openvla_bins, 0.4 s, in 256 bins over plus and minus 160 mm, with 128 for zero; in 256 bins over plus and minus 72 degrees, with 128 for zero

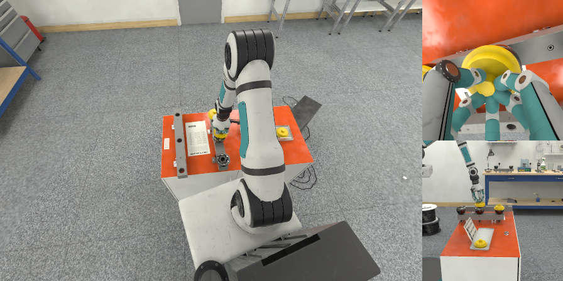R 53 -66 1050, -2 37 93, -89 41 -19, 13, tips 0 -27 145, 14 -4 144, 6 5 142, -5 7 142, -16 -1 145. Base. Camera 1062, 0 -52 -85

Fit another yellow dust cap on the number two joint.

125 133 133 128 128 127 0 129 130 126 127 130 126 128 126 126 127 125 126 129 128 127 128 128 128
